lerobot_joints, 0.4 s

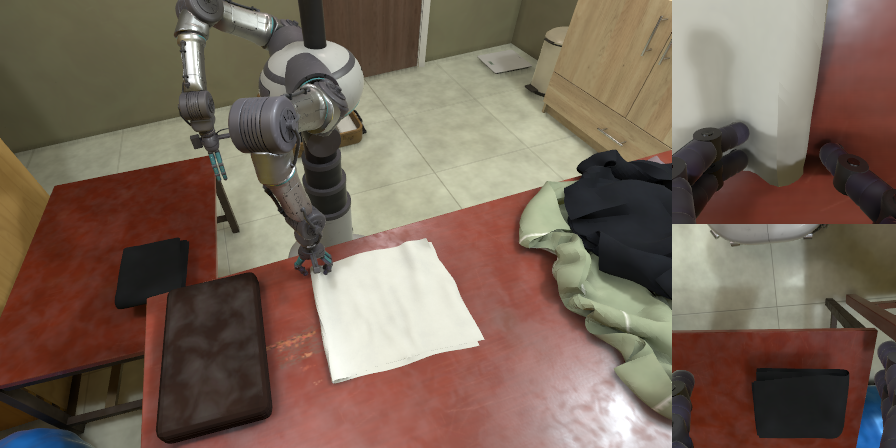R joints 129 -11 48 99 -45 -46 -15, 273 39 861, 0 0 -100, 0 100 0, 83, tips 0 -50 96, 8 49 97, -8 49 97. L joints 135 43 -43 132 -35 13 149, 116 362 752, 0 0 -100, 99 -13 0, 34, tips 0 23 96, 8 -22 96, -8 -22 96. Torso joints 259. Camera 167 888 1472, -14 -66 -74, -95 29 -8
{"right_j1.pos": 129.0, "right_j2.pos": -10.6, "right_j3.pos": 48.1, "right_j4.pos": 99.5, "right_j5.pos": -44.6, "right_j6.pos": -45.7, "right_j7.pos": -14.9, "right_grip.pos": 100, "right_thumb_x.pos": 0.0, "right_thumb_y.pos": -49.8, "right_thumb_z.pos": 96.1, "right_index_x.pos": 7.6, "right_index_y.pos": 49.0, "right_index_z.pos": 96.9, "right_middle_x.pos": -7.6, "right_middle_y.pos": 49.0, "right_middle_z.pos": 96.9, "left_j1.pos": 135.0, "left_j2.pos": 42.7, "left_j3.pos": -43.0, "left_j4.pos": 132.5, "left_j5.pos": -34.9, "left_j6.pos": 13.3, "left_j7.pos": 149.3, "left_grip.pos": 40, "left_thumb_x.pos": 0.0, "left_thumb_y.pos": 23.0, "left_thumb_z.pos": 95.7, "left_index_x.pos": 7.6, "left_index_y.pos": -21.8, "left_index_z.pos": 96.4, "left_middle_x.pos": -7.6, "left_middle_y.pos": -21.9, "left_middle_z.pos": 96.4, "t1.pos": 259.4}

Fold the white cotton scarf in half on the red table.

{"right_j1.pos": 129.0, "right_j2.pos": -10.6, "right_j3.pos": 48.2, "right_j4.pos": 99.4, "right_j5.pos": -44.5, "right_j6.pos": -45.7, "right_j7.pos": -14.9, "right_grip.pos": 100, "right_thumb_x.pos": 0.0, "right_thumb_y.pos": -49.8, "right_thumb_z.pos": 96.1, "right_index_x.pos": 7.6, "right_index_y.pos": 49.0, "right_index_z.pos": 96.9, "right_middle_x.pos": -7.6, "right_middle_y.pos": 49.0, "right_middle_z.pos": 96.9, "left_j1.pos": 134.8, "left_j2.pos": 43.2, "left_j3.pos": -43.4, "left_j4.pos": 132.6, "left_j5.pos": -35.1, "left_j6.pos": 13.9, "left_j7.pos": 148.9, "left_grip.pos": 32, "left_thumb_x.pos": 0.0, "left_thumb_y.pos": 17.0, "left_thumb_z.pos": 94.7, "left_index_x.pos": 7.6, "left_index_y.pos": -17.9, "left_index_z.pos": 96.3, "left_middle_x.pos": -7.6, "left_middle_y.pos": -18.1, "left_middle_z.pos": 96.3, "t1.pos": 259.2}
